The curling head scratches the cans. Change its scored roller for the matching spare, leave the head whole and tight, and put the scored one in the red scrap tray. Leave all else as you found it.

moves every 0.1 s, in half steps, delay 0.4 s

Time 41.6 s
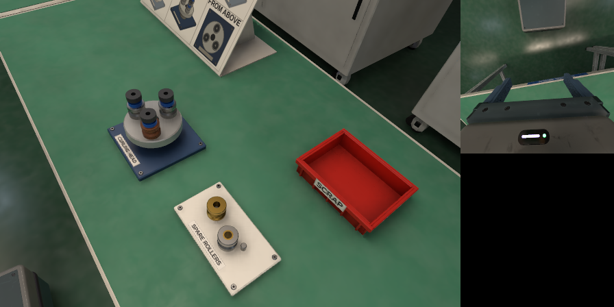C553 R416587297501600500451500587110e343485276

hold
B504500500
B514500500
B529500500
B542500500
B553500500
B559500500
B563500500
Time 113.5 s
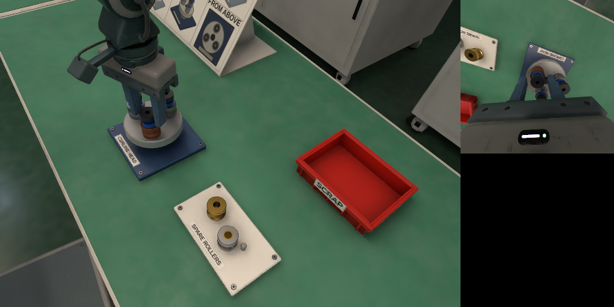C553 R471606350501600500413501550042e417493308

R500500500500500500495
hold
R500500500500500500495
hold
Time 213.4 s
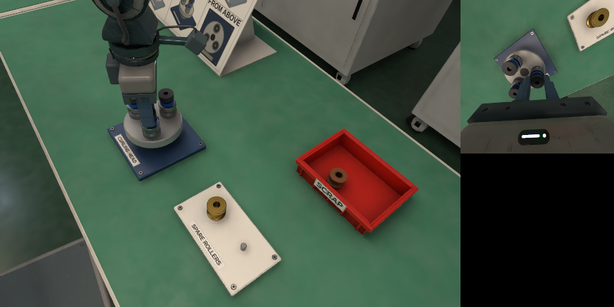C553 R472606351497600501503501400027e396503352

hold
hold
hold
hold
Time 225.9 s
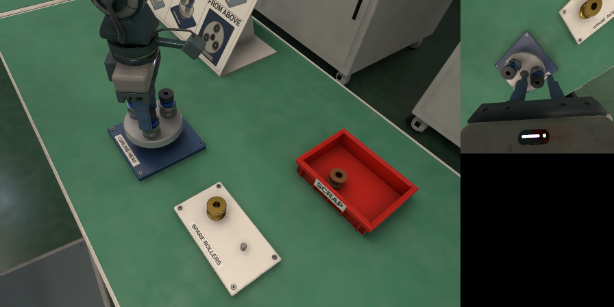C553 R471606351499600500505500400042e394506357

R498498500500438500500
R500498498500438500500
R500500500500436500500
R500500500502436500500
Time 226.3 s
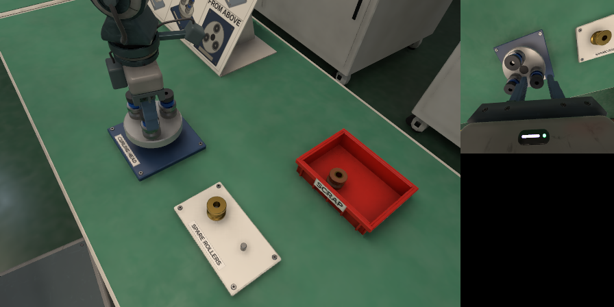C553 R471606351499600499549500413042e396502351

R500500500502436500500
R500500500500438500500
R500500500500438500500
R500500500500436502500
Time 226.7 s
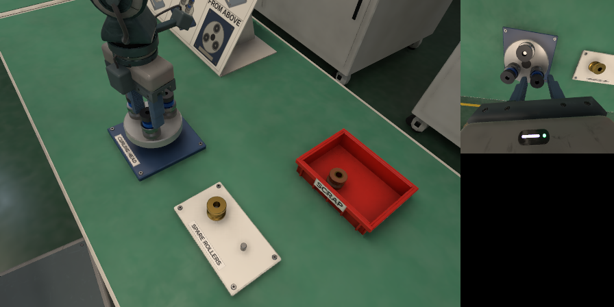C553 R471606351499600499583500444042e398499345

R500500498500436502500
R500500500500438500500
R498498502502438500500
R500498500502436500500
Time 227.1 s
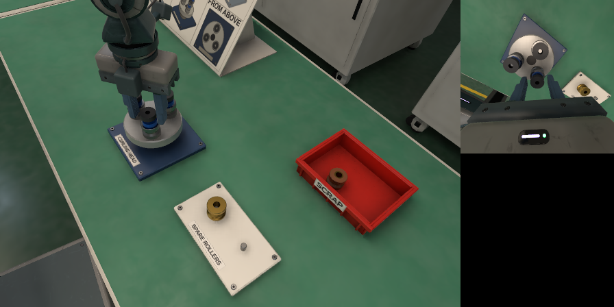C553 R471606351499600499599501487042e400497341

R500500500500436500500
R500500500500436500500
R500500500500438500500
R500500498500438500500
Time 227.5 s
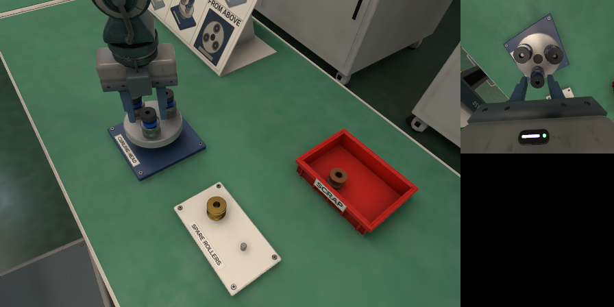C553 R471606351499600499594501533042e402495336

R500500500500436500500
R500500500502436500500
R500500500500436502500
R500500500500438502500
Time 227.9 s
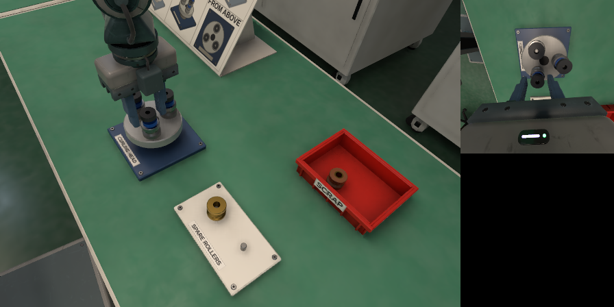C553 R471606351500600499570501572042e403494333

R500500500500436500500
R500500500502440500500
R500500500500462500500
hold
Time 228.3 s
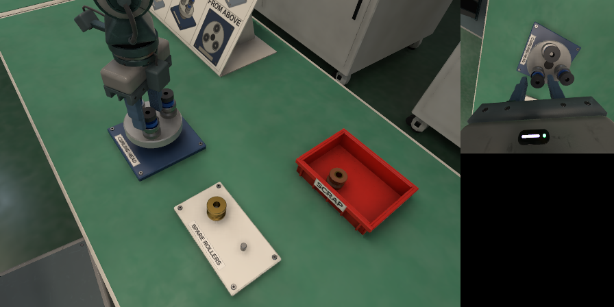C553 R471606351500600499530501595042e405494330

hold
hold
hold
hold
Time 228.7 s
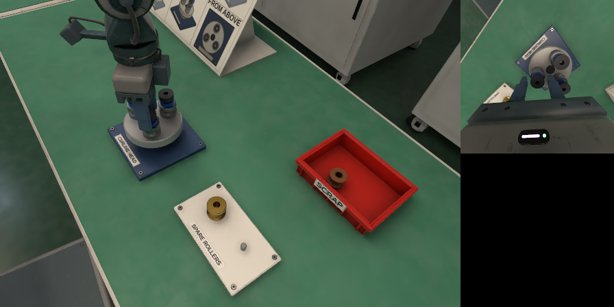C553 R471606351500600499502501600042e406493328

hold
R500500500500500500495
hold
R500500500500500500495
hold
R500500500500500500495
hold
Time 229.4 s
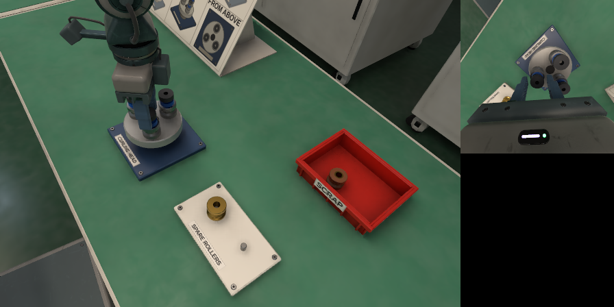C553 R471606351500600499502501600037e406493328

R500500500500500500495
hold
hold
hold
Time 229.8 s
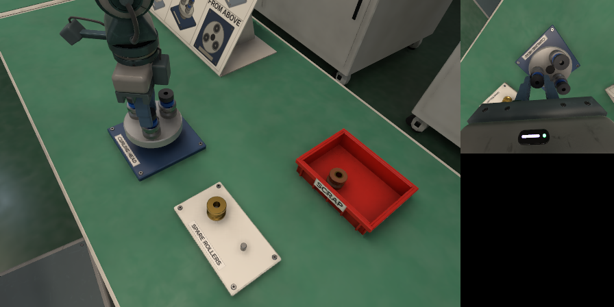C553 R471606351500600499502501600027e406493328

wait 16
R500500500500518500500
R500500500500550500500
R500500500500574500500
R500500500500580500500
R500500500500582500500
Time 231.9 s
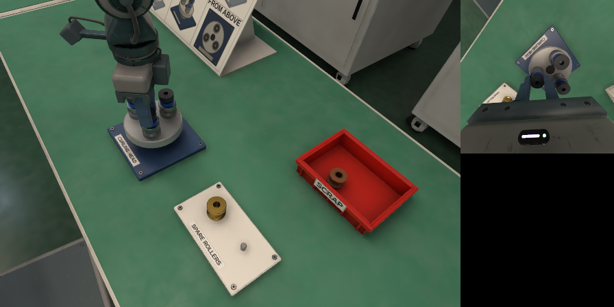C553 R471606351500600499507501600027e406493328

R500500500500582500500
R500500500500582500500
R500500500498582500500
R500500500498582500500
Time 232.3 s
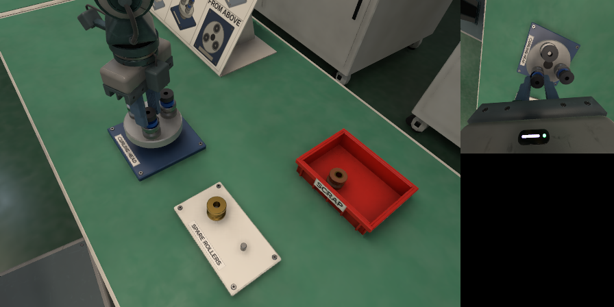C553 R471606351499600499559501581027e405494331

R500500500498582500500
R500500500498582500500
R500500500498582500500
R500500500500582500500
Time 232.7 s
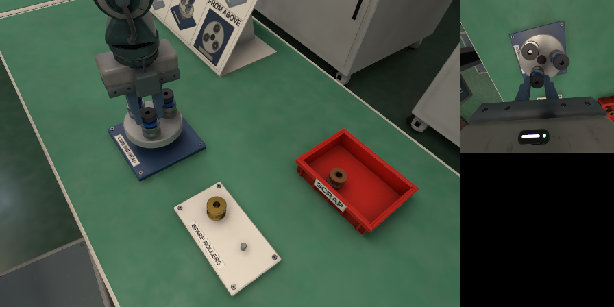C553 R471606351499600499594501534027e403495335

R500500500500582500500
R500500500498582500500
R500500500498582500500
R500500500498582500500
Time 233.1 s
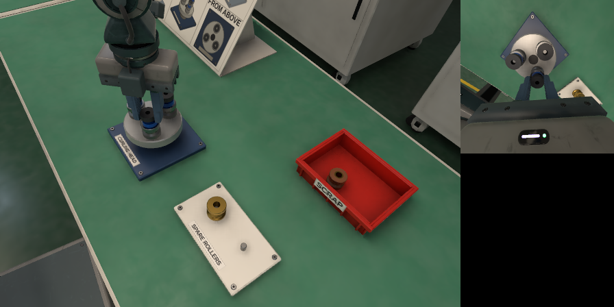C553 R471606351498600500595501468027e401497340

R500500500498582498500
R500500500498582500500
R500500498498582500500
R500500498498582500500
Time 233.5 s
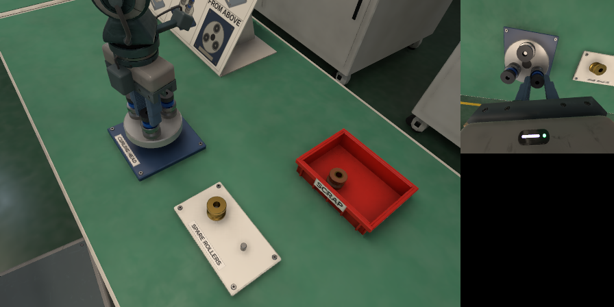C553 R471606351498600500566501425027e399499345

R500500498498564500500
R500500500498532500500
hold
hold
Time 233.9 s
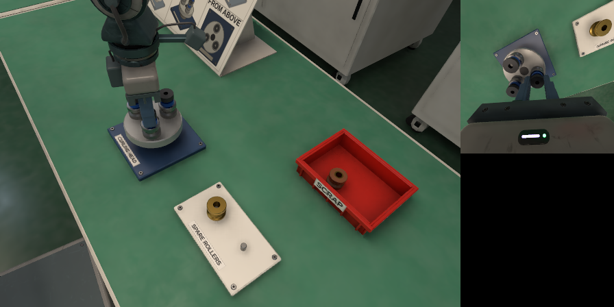C553 R472606351498600500512501401027e396503352

R500500500500500500515
hold
hold
hold
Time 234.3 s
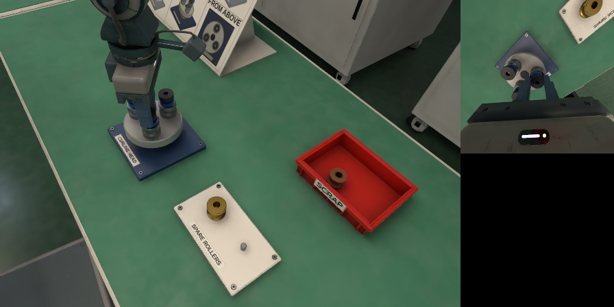C553 R472606351498600500498500400027e395505355

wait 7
R500500500500486500500
R500500500500462500500
R500500498500444500500
R500500500500436500500
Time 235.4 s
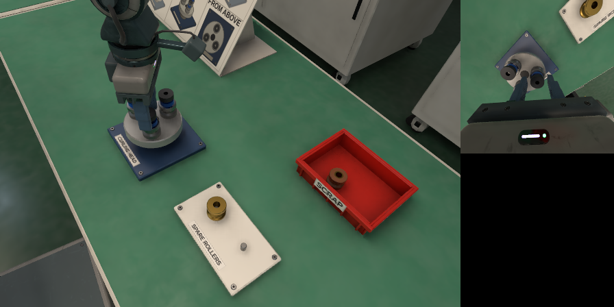C553 R472606351498600500498500400042e395505355

R500500500502436500500
R500498500502436500500
R500498500500436500500
R500500500500436500500
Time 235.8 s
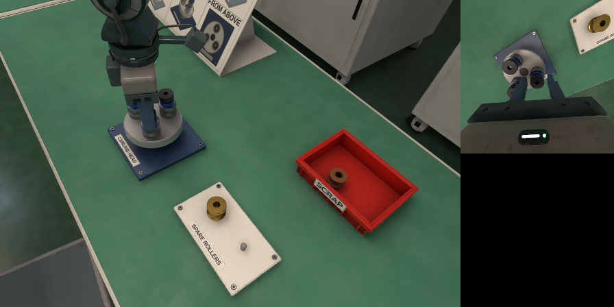C553 R471607351498600500532500405042e396502351

R500500500500438500500
R500500500500438500500
R500500500500436500500
R500500500500436502500
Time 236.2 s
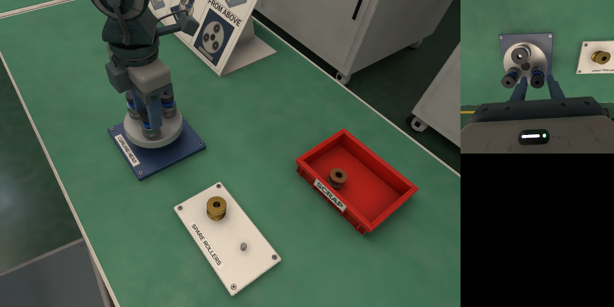C553 R471606351498600499572501430042e399499345

R500498500500436502500
R498500500502438500500
R498500500502438500500
R500500498500436500500
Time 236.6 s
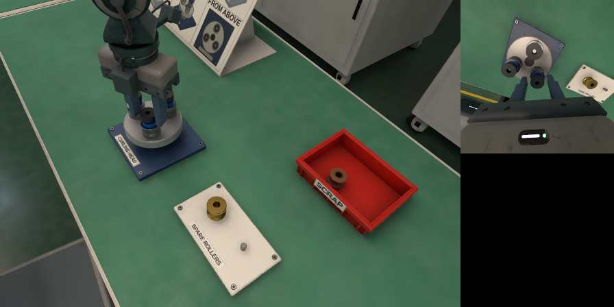C553 R471606351498600499595501470042e401497341

R502500500500436500500
R500500500500436500500
R500498500500438500500
R500500500502438500500
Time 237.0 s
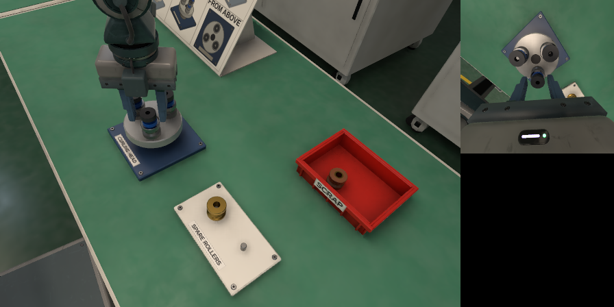C553 R471606351499600498599501516042e402496337

R500500500502436500500
R500500500500436500500
R500500500500436500500
R502500500500438502500
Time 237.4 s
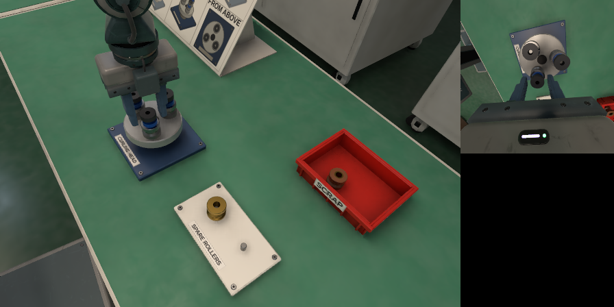C553 R471606351500600498581501558042e404495333

R500500500500438502500
R500500500500436500500
R500500500500436500500
R500500500500450500500
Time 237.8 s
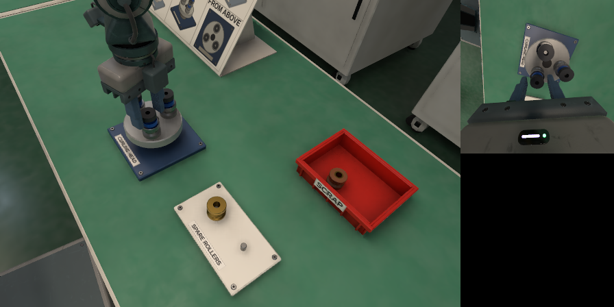C553 R471606351500600498546501589042e405494330

R500500500500476500500
hold
R498498498
hold
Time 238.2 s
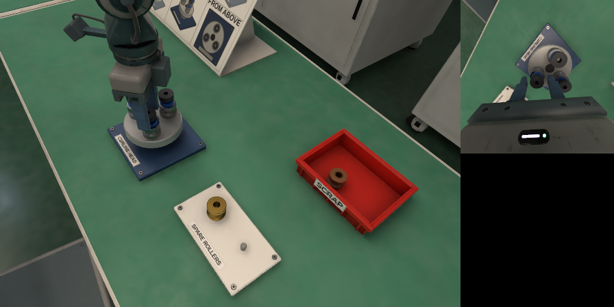C553 R471607351500600498505502600042e407493328

hold
hold
hold
R500500500500500500495
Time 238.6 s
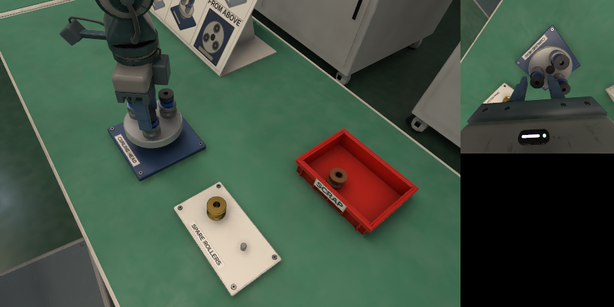C553 R471606350500600498503502600042e406493327

hold
R500500500500500500495
hold
R500500500500500500495
hold
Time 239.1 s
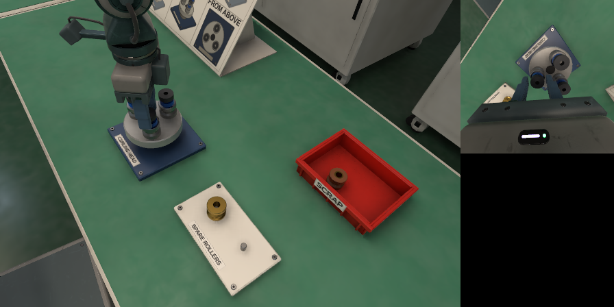C553 R471606351500600498503502600037e406493327

R500500498500500500495
hold
hold
hold
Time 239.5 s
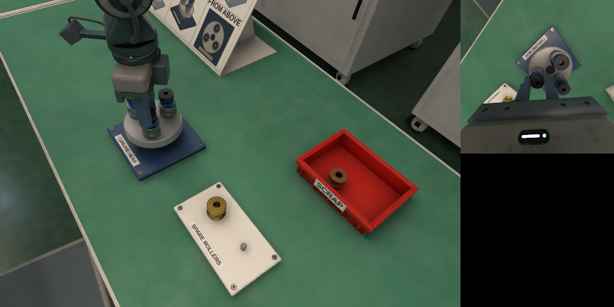C553 R471606351500600498503502600027e406493327

R500500500
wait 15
R500500500500518500500
R500500500500550500500
R500500500500572500500
R500500500500580500500
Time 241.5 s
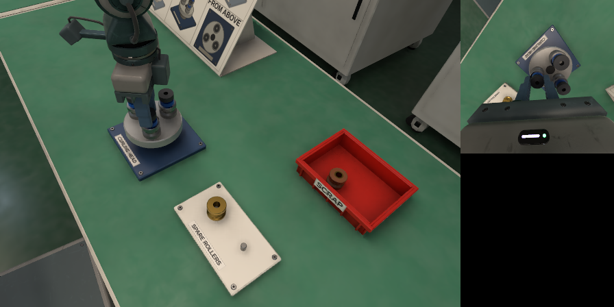C553 R471606351500600498503502600027e406493327

R502500500500582500500
R502500500500582500500
R502500500498582500500
R500500500498582500500
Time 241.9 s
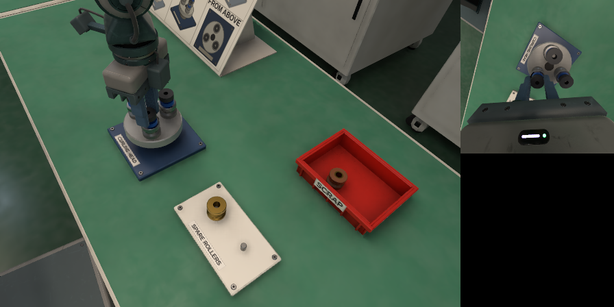C553 R471606351500600498546502589027e405494329

R500500500498582500500
R500500500498582500500
R500500500498582500500
R500500500498582500500
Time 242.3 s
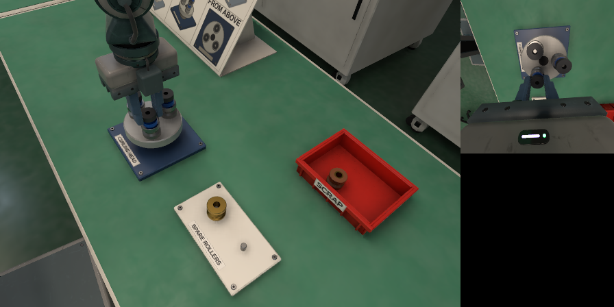C553 R471606351499600499588502547027e404495333

R500500500500582500500
R500500500500582500500
R500500500498582500500
R500500498498582500500
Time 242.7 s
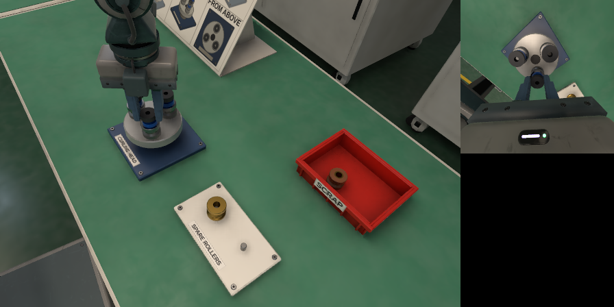C553 R471606351498600499599502489027e402496337

R500500498498582500500
R500500498498582500500
R500500500498580500500
R500500500498574500500
